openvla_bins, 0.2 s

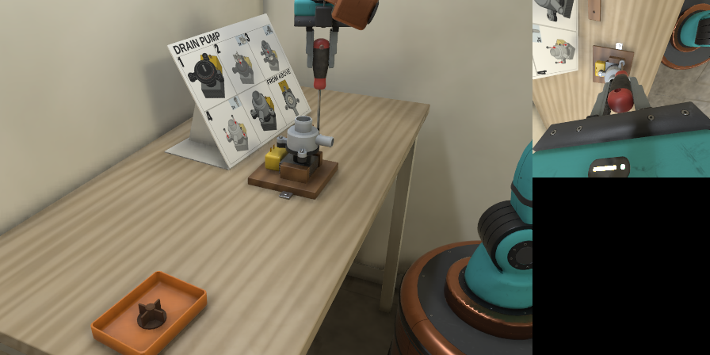R 111 -237 1020, 0 88 48, 100 2 -5, 32. Camera 526, 0 -88 -48

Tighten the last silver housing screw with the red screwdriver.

131 128 127 129 202 167 50
